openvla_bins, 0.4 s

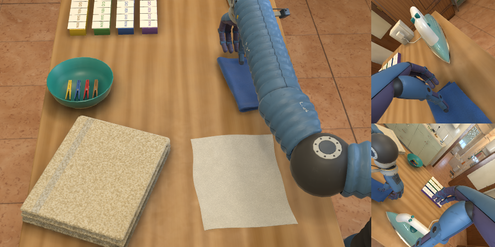R 228 -489 1395, -1 67 74, -100 3 -5, 116, tips 15 -27 139, 23 111 142, 6 111 142, -11 112 137. L 144 -193 1468, 3 77 63, 26 60 -75, 48, tips 14 -10 144, 23 -73 142, 6 -73 142, -11 -73 137. Camera 992, 2 -67 -74

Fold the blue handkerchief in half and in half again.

128 128 128 128 128 128 255 128 128 128 128 128 128 128 128 128 128 128 128 131 134 132 127 127 129 105 128 128 128 128 128 128 128 128 128 128 128 128
